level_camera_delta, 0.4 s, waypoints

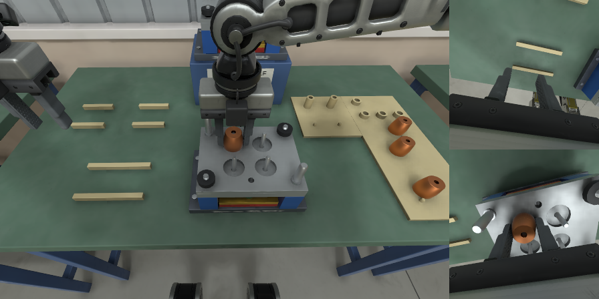R 17 308 270, 0 100 0, 100 0 1, 39. L -300 246 255, 0 100 0, 100 0 0, 43. Base. Head 0 52. Camera 419, 0 79 62, 100 0 0

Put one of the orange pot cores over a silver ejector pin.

R500504500500500500490 L500500500 B500500500 E500500
